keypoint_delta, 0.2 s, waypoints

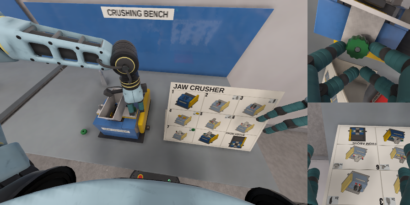R 387 272 124, 0 100 0, -100 0 9, 112, tips 19 -66 131, 19 66 131, -19 66 131, -19 -66 131. L -72 360 246, 0 100 0, -22 0 98, 28, tips 18 21 130, 19 -23 132, -19 -7 126, -19 9 127. Camera 543, 0 80 61, 100 0 0

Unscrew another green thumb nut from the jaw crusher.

R500500500t500500500i500500500m500500500r500500500 L500501492522500517476500485t500509500i500492499m500483504r500515503
